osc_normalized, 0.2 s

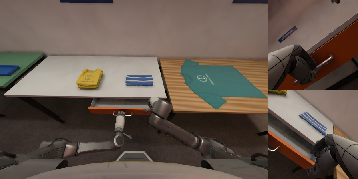R 458 -122 891, 0 0 -100, 100 0 0, 42, tips 14 22 134, 25 80 136, 6 80 135, -12 80 131. L 467 94 741, 67 0 -74, -74 0 -67, 5, tips 17 -41 132, 24 -62 134, 6 -63 134, -11 -64 132. Base. Head 0 50. Camera 132 0 1502, 64 0 -77, 0 -100 0

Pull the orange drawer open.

[0.000, 0.000, 0.000, 0.000, 0.000, 0.000, 0.20, 0.000, 0.000, 0.000, 0.000, 0.000, 0.000, 0.000, 0.000, 0.000, 0.000, 0.000, 0.000, -0.109, 0.002, 0.000, 0.000, 0.000, 0.000, 1.00, 0.000, 0.000, 0.000, 0.000, 0.000, 0.000, 0.000, 0.000, 0.000, 0.000, 0.000, 0.000, 0.000, 0.000, 0.000, 0.000, 0.000]
